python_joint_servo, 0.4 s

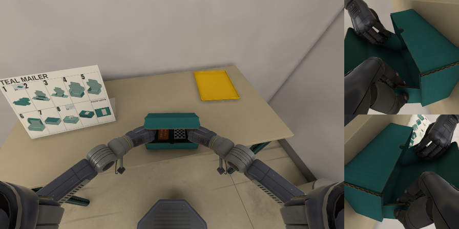R joints 93 44 -127 119 22 -18 -60, 450 -103 961, 90 -1 -43, 3 100 3, 0, tips 14 34 123, 21 46 124, 4 47 122, -12 54 120, -27 49 110. L joints 93 46 -127 119 25 -16 -62, 450 109 963, 91 0 -42, -2 100 -4, 0, tips 14 -37 122, 20 -49 124, 4 -50 123, -13 -56 120, -27 -59 109. Torso joints 637. Base. Head 0 52. Camera 105 0 1491, 62 0 -79, 0 -100 0
right.servo_j([1.621, 0.769, -2.216, 2.072, 0.383, -0.314, -1.046])
right.gripper.move(0.000)
right.move_thumb(0.014, 0.034, 0.123)
right.move_index(0.021, 0.046, 0.124)
right.move_middle(0.004, 0.047, 0.122)
right.move_ring(-0.012, 0.054, 0.120)
right.move_little(-0.027, 0.049, 0.110)
left.servo_j([1.625, 0.803, -2.214, 2.069, 0.434, -0.277, -1.080])
left.gripper.move(0.000)
left.move_thumb(0.014, -0.037, 0.122)
left.move_index(0.020, -0.049, 0.124)
left.move_middle(0.004, -0.050, 0.123)
left.move_ring(-0.013, -0.056, 0.120)
left.move_little(-0.027, -0.059, 0.109)
torso.move(0.637)
base.move(0.000, 0.000, 0.000)
head.move(0.000, 0.907)

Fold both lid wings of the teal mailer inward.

right.servo_j([1.607, 0.773, -2.207, 2.066, 0.389, -0.325, -1.045])
right.move_thumb(0.019, 0.064, 0.110)
right.move_index(0.018, 0.025, 0.113)
right.move_middle(0.005, 0.043, 0.120)
right.move_ring(-0.012, 0.055, 0.120)
left.servo_j([1.604, 0.812, -2.200, 2.057, 0.450, -0.287, -1.075])
left.gripper.move(0.003)
left.move_thumb(0.014, -0.034, 0.123)
left.move_index(0.020, -0.053, 0.124)
left.move_middle(0.004, -0.053, 0.123)
left.move_ring(-0.013, -0.060, 0.120)
left.move_little(-0.027, -0.062, 0.108)
